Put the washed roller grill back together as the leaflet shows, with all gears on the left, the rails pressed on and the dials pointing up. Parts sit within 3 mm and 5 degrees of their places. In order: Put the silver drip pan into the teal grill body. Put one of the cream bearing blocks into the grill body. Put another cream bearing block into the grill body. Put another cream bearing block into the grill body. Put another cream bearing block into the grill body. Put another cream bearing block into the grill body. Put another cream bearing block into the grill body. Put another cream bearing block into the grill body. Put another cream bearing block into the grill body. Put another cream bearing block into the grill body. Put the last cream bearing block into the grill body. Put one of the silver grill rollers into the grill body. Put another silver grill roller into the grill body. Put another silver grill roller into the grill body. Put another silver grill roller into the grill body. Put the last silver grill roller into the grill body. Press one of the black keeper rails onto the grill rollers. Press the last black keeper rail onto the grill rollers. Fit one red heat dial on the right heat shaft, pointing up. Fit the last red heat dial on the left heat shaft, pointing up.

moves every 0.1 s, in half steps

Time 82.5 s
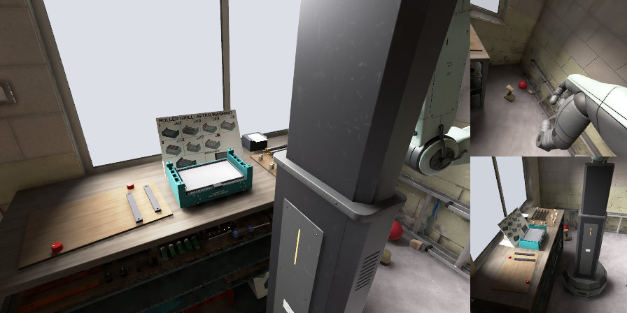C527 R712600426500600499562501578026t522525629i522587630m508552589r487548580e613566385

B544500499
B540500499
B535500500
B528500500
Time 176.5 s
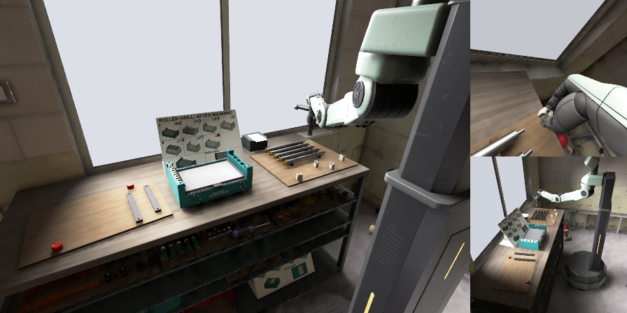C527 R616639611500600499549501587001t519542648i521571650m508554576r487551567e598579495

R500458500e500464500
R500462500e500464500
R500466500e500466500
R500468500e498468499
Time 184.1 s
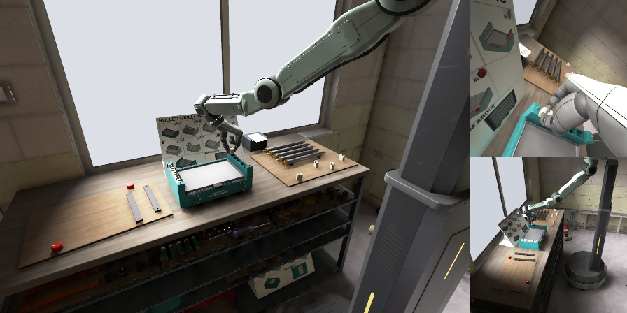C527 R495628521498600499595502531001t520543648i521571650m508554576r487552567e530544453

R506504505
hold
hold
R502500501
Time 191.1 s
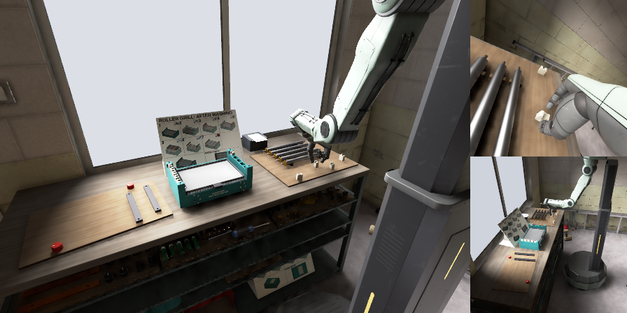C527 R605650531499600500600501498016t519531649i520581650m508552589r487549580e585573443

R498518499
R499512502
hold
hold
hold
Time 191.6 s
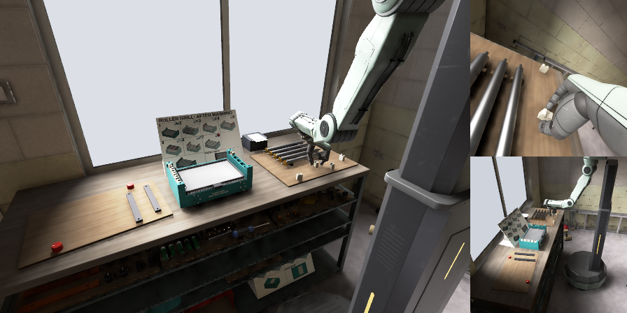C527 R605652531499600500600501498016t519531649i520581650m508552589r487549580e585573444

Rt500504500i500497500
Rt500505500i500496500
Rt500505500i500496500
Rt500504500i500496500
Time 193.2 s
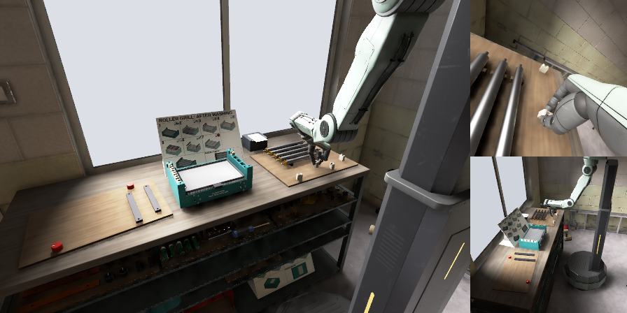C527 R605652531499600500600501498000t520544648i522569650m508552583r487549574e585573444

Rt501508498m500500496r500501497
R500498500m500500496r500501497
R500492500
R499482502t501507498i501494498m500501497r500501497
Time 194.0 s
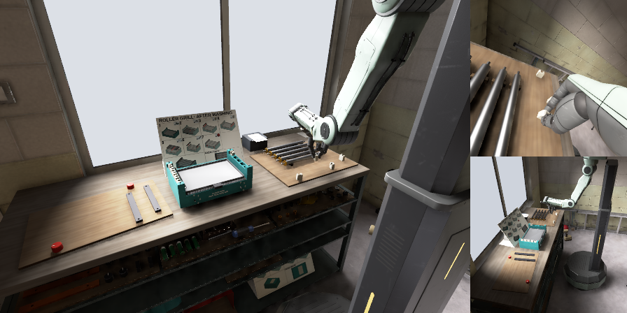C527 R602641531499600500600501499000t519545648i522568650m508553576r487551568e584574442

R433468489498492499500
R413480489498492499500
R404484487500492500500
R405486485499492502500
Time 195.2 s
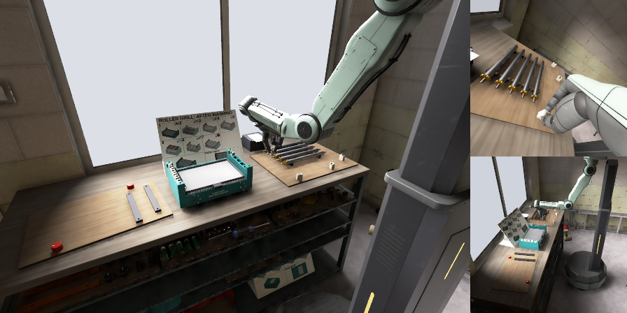C527 R542629521500600500598500519000t519545648i522568650m508554576r487552568e563571440

R417484487500494500500
R415486486500494500500
R414486484499492502500
R414484484499492502500
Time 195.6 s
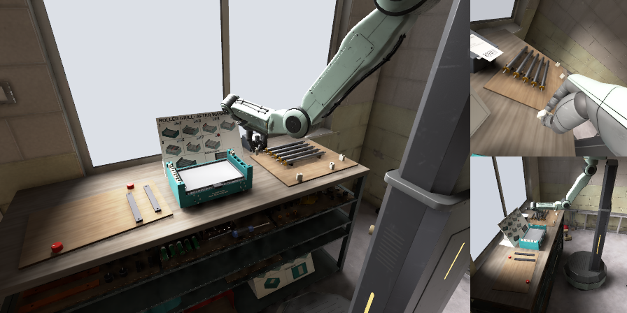C527 R522626517500600500597500524000t519545648i522568650m508554576r487552568e553566442

R414486487499492502500
R423490489500494503500
R436496491499496502500
R446500491499496502500
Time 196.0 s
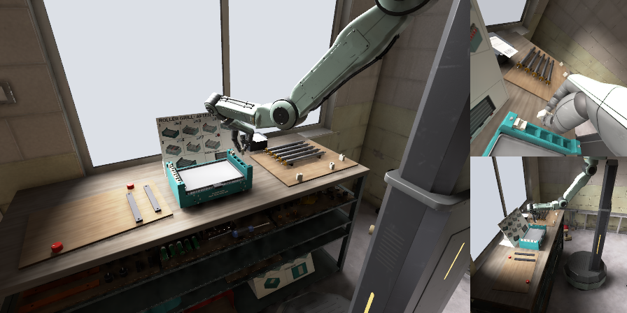C527 R506624515500600499596500528000t519545648i522568650m508554576r487552568e543560445

R450502492
R461506495
R478508499500498500500
R493508500
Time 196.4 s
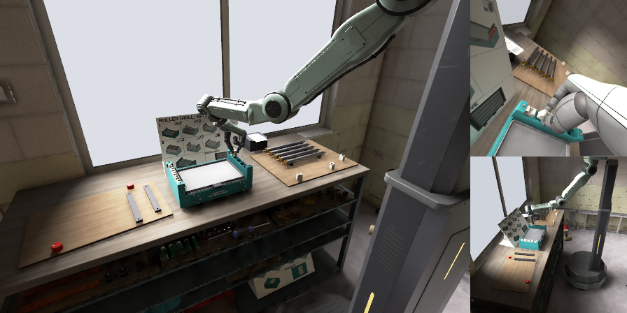C527 R499626514500600500596500529000t519545648i522568650m508554576r487552568e536554446

R497504500
R500502500
hold
hold
hold
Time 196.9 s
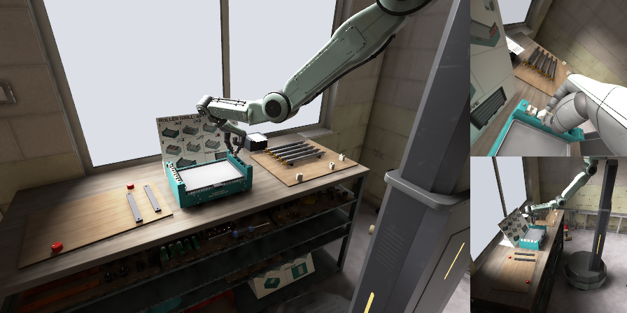C527 R499626514500600500596500529000t519545648i522568650m508554576r487552568e536554446

R507502500494502508500
R513506503489504514500
R510504503491504511500
hold
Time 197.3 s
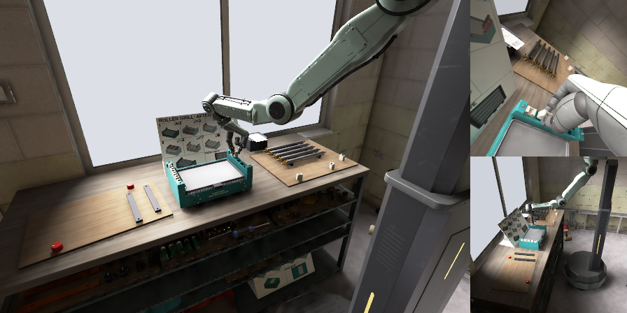C527 R500627514493600494596509527000t519545648i522568650m508554576r487552568e539556447

hold
hold
hold
R500502500497500500500
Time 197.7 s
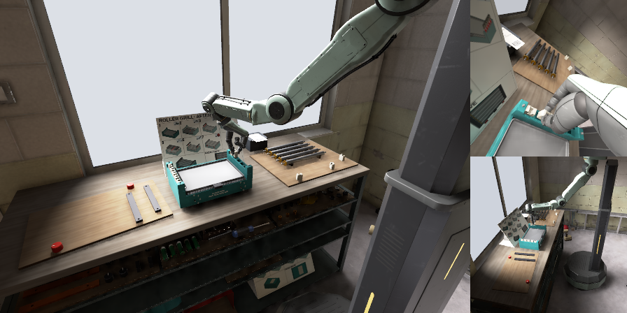C527 R500627514493600494596509527000t519545648i522568650m508554576r487552568e539556447

R501506498
R500508500
R498510499
R500510500
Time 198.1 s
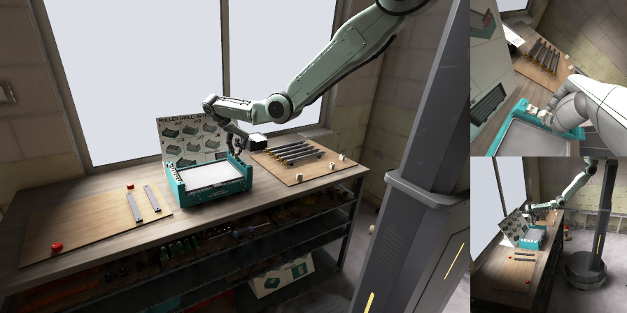C527 R500629514493599493596509527000t519545648i522568650m508554576r487552568e539555448

R500510500
R498510499
R498506499
R498504499
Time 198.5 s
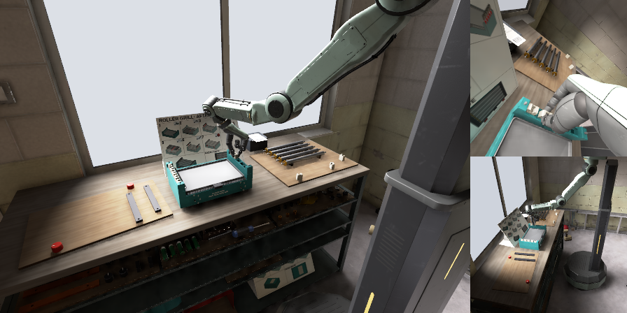C527 R500631514493599493596509527000t519545648i522568650m508554576r487552568e539555448

hold
Rt501504499i501495498m500500501
Rm500500502r500499502
Rm500500502
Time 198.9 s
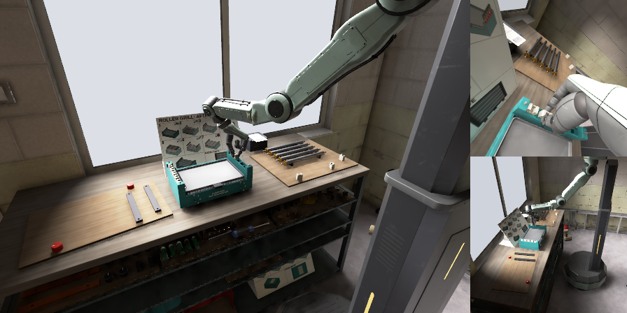C527 R500631514493599493596509527000t519545648i522568650m508554578r487551569e539555448

Rt501500500i500499500m500499503r500499504
Rt500492500i499507500m500499506r500499506
Rt500486501i498512500m499499510r500498508
Rt500486501i498512500r500499506
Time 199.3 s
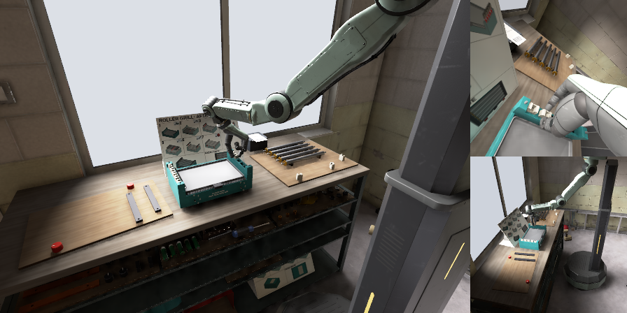C527 R500631513493599493596509527010t519535648i521577650m508552587r487549577e539555448

Rm500499504r500499504
R502498501t500498500i500502500m500500502
hold
R502500501
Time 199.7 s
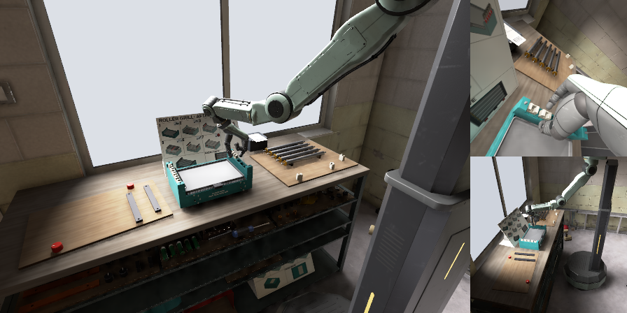C527 R500631514493599493596509527017t519531649i520581650m508552590r487548579e539555448

hold
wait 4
R498498499
hold
R498500499
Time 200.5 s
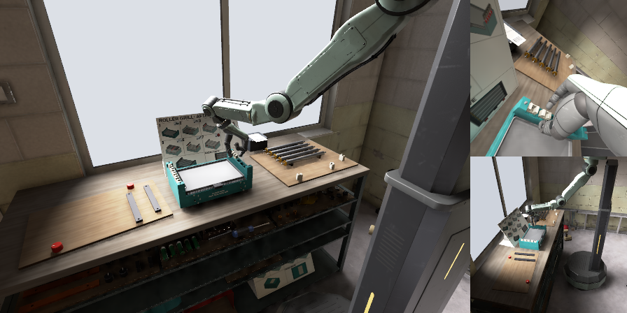C527 R500631513493599493596509527017t519531649i520581650m508552590r487548579e539555448

hold
hold
R501492498
R504482498
R513472503
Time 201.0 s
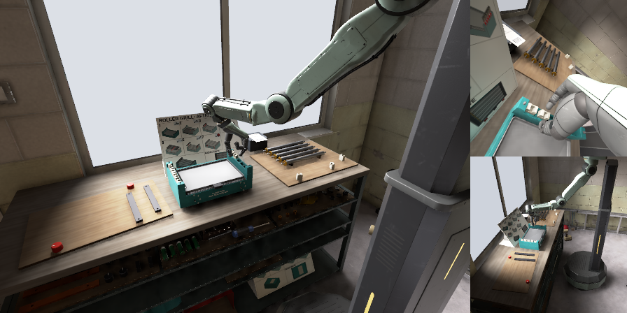C527 R500629513493599493596509527017t519531649i520581650m508552590r487548579e539556447

R528466509
R559476512
R585492517
R594504522
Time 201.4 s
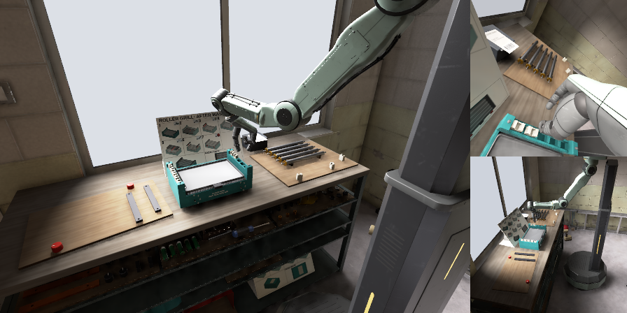C527 R512624516492599493596509527017t519531649i520581650m508552590r487548579e548562445

R593508523
R591510522
R591510522
R590508521
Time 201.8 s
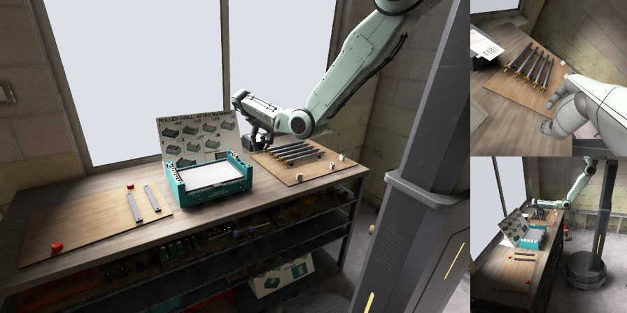C527 R533626522492599492596510527016t519531649i520581650m508552590r487548579e560568443

R590508521
R591506519
R591504519
R588504520
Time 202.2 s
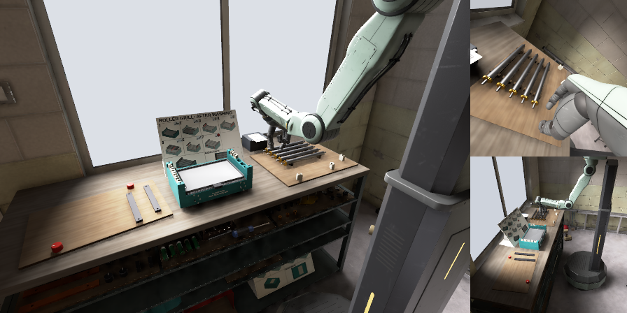C527 R553627526492599492596510527016t519531649i520581650m508552590r487548580e570572441

R587506521
R590508521501502498500
R594508522
R594508522
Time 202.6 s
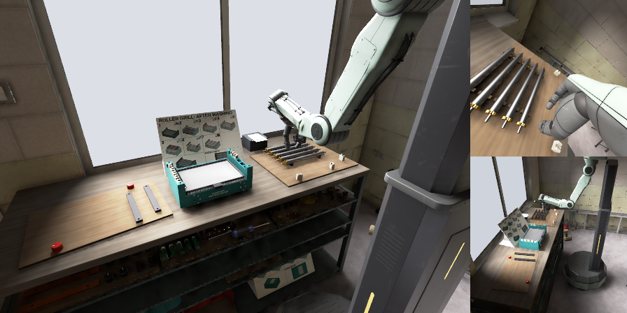C527 R574629531492599492596510526016t519531649i520581650m508552590r487548580e577573441

R594510522
R593512523
R592512525
R595512525
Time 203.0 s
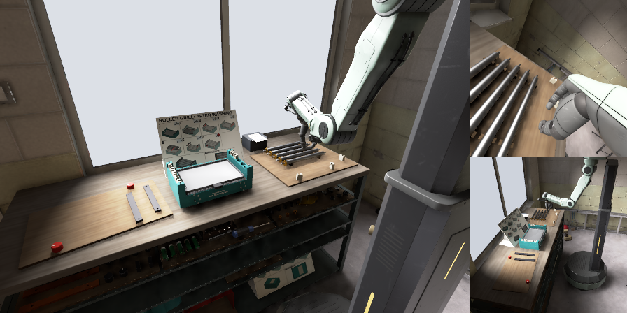C527 R595631537492599492596510526016t519531649i520581650m508552590r487548580e584573443

R597512521
R598512520
R595512520501502498500
R593510523
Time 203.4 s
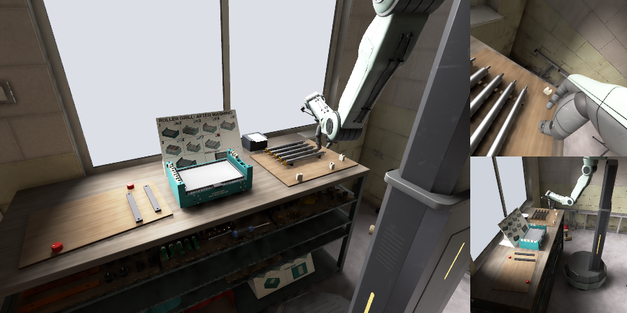C527 R617634542492599492596510526016t519531649i520581650m508552590r487548580e591572447

R592508525
R590508524
R585514520
R567526514506500495500
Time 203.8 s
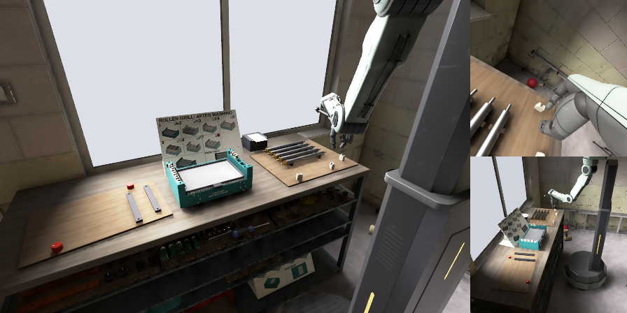C527 R637637547492599492596510525016t519531649i520581650m508552590r487548580e599568453

R546534510510500490500
R524532505510500487500
R511522506509500489500
R502512504
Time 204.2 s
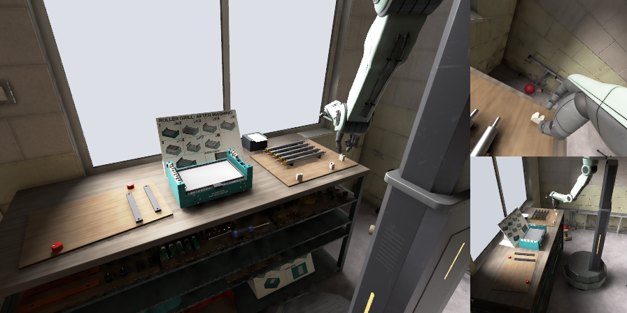C527 R645643549499600498597502526016t519531649i520581650m508552590r487548580e600568453

hold
R500500500503500500500
hold
hold
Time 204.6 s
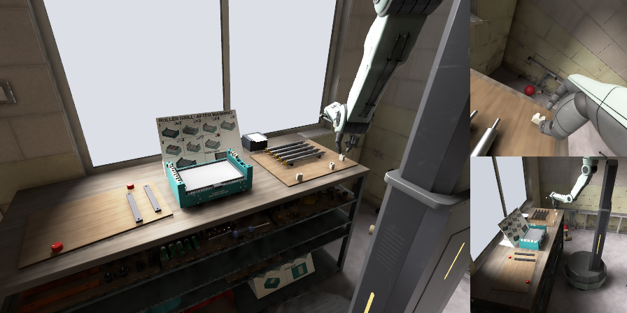C527 R645644549499600500597501526016t519531649i520581650m508552590r487548580e600568453

hold
hold
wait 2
R502500501
hold
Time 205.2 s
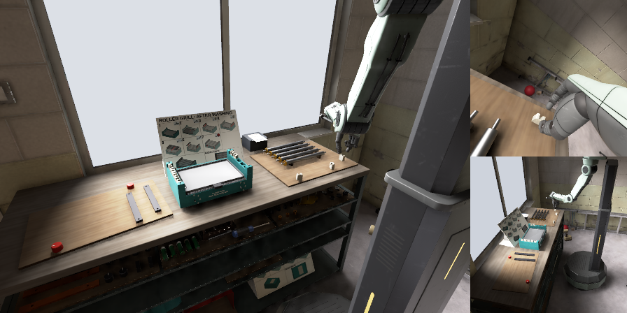C527 R645644549499600500597501526016t519531649i520581650m508552590r487548580e600568453

hold
hold
R500506500
R498514499
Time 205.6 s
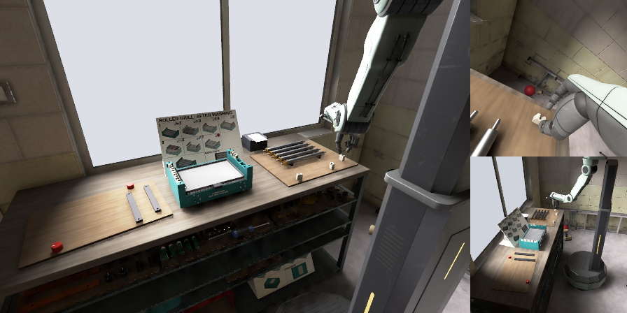C527 R645645549499600500597501526016t519531649i520581650m508552590r487548580e600568453

R499518502
R500522503
R500524500
R500524497
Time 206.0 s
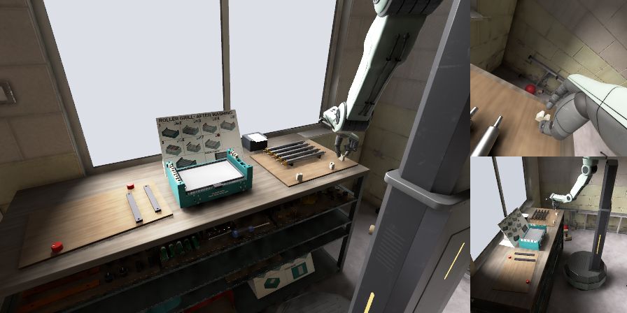C527 R645650549499600500597501526016t519531649i520581650m508552590r487548580e600567455

R501518498
R500510500
R500504500
R500502500
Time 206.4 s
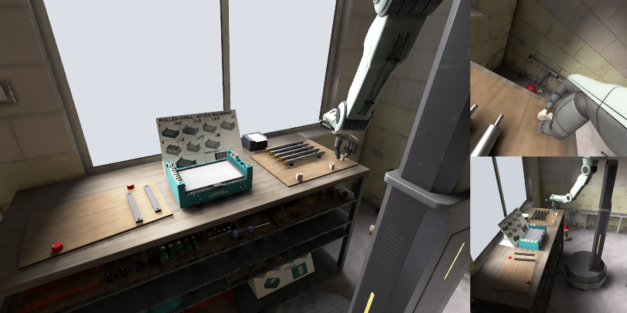C527 R645652549499600500597501526016t519531649i520581650m508552590r487548580e601567456

hold
hold
R498498499t500502500
Rt500505500i500496500
R500500497t500505500
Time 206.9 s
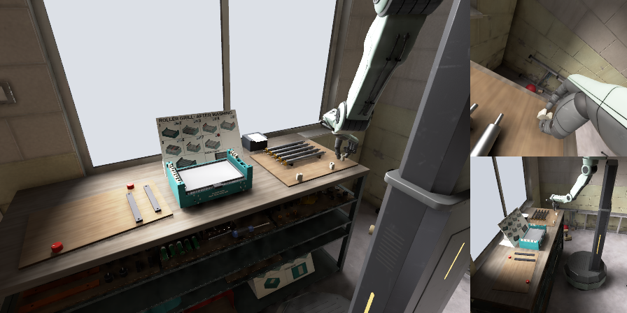C527 R645652549500600500597501526012t519534649i521579650m508552590r487548580e600567455

Rt500504500i500496500
Rt500504500i500496500
Rt500504500i500496500
Rt500504500i500496500
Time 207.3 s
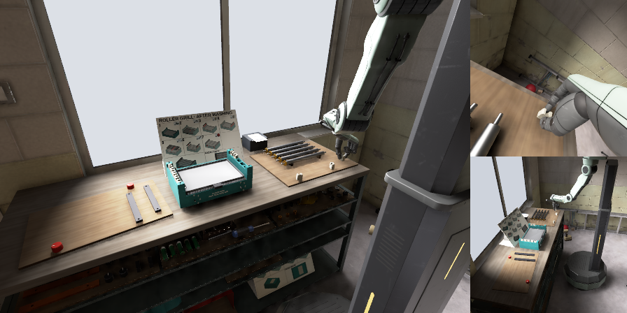C527 R645652549499600500597501526005t520539649i521574650m508552590r487548580e601567455

Rt500504500i501496500
Rt500504500i501496500
Rt500504500i501495500
Rt500502499i500497499m500500499
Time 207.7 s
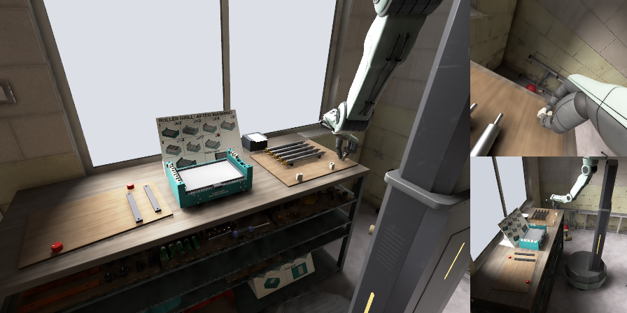C527 R645652549500600500597500526001t520542649i522572651m508552590r487548580e600567455

Rt501506498i501494498m500500497r500501497
Rt501508497i501492497m500500496r500500496
Rm500500496
Rt501508498i501492498m500500496r500500497
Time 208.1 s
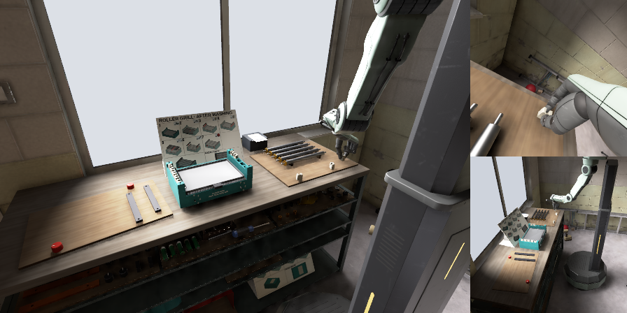C527 R645652549500600500597500526000t520543648i522571650m508552585r487548576e600567455

R500498500m500500496r500500497
R500492500m500500496r500500497
R498484499t500507498i501492497m500500496r500501497
R496472499500496500500t500507498m500500496r500501497
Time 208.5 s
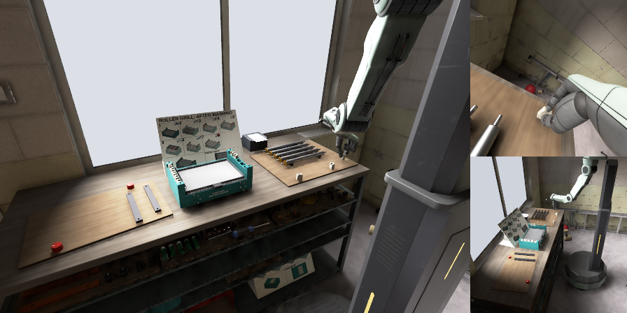C527 R645649549500600500597500526000t520545648i522568649m508553580r487549572e600567454

R491460498498490499500
R487448497498480499500m500501497r500501497
R478450496500472500500
R467470490499470502500
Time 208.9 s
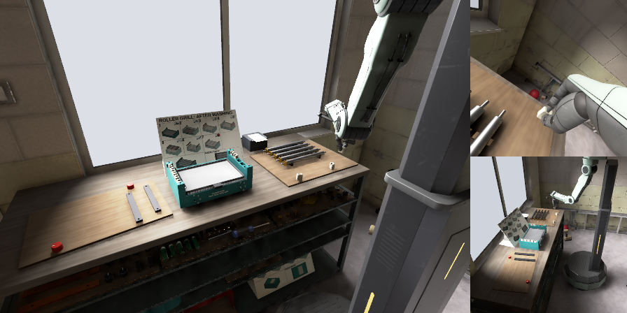C527 R640639548500600500591500542000t519545648i522568649m508554576r487550568e599571447

R460486487499468502500r500502499
R457494484500468500500
R454498485500468500500
R453498486502468501500
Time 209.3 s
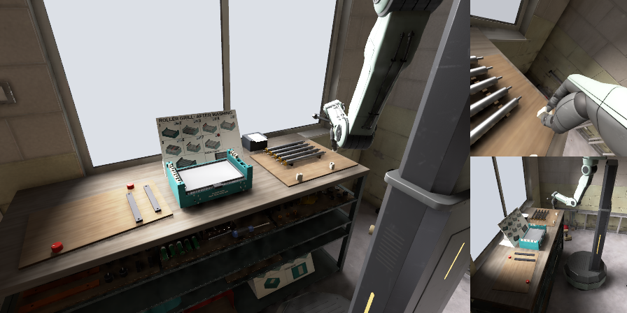C527 R630637545500600499577500563000t519545648i522568649m508554576r487552567e596576437

R454496485502468501500
R452496484499468502500
R451494485499468502500
R454494488502468501500
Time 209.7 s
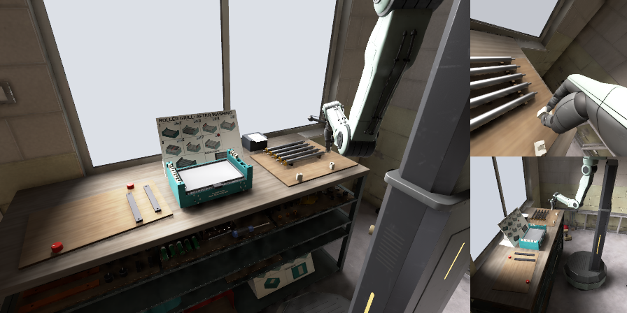C527 R619636542501600500559500581000t519545648i522568649m508554576r487552567e594578429

R454494488502468501500
R454494485499468502500
R455494486499468502500
R455494486499468502500
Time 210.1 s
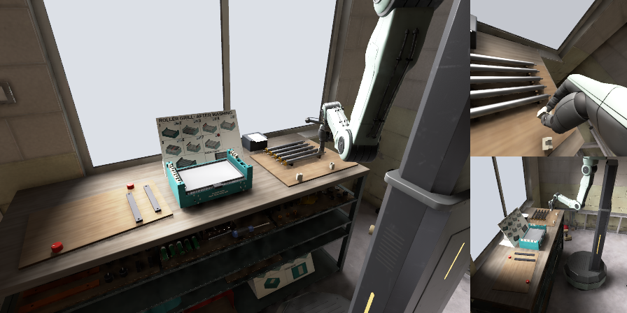C527 R609635539501600499537500593000t519545648i522568649m508554576r487552567e593580423

R454494488500468500500
R451496488502468501500
R451496488500468503500
R453496486499468502500
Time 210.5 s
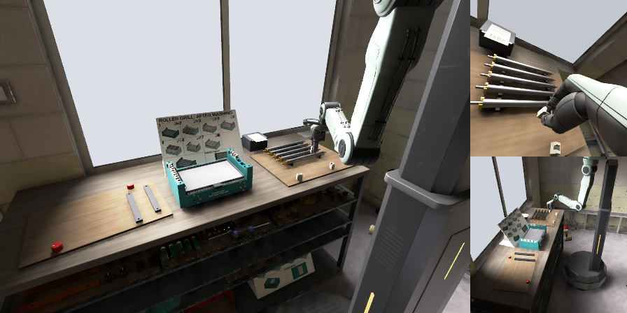C527 R598634536501600500513500599000t519545648i522568649m508554576r487552567e592581418

R454496485499468502500
R455494486499468502500
R454492488499468502500
R454494488499468502500
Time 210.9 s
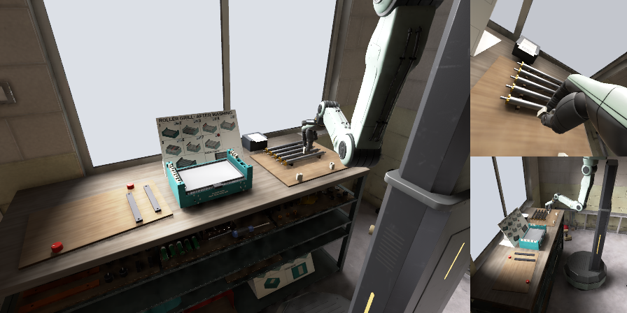C527 R587632532501600499488501599000t519545648i522568649m508554576r487552567e592581417

R451494488500468503500
R450492487502468501500
R451494485500468500500
R453496486499468502500
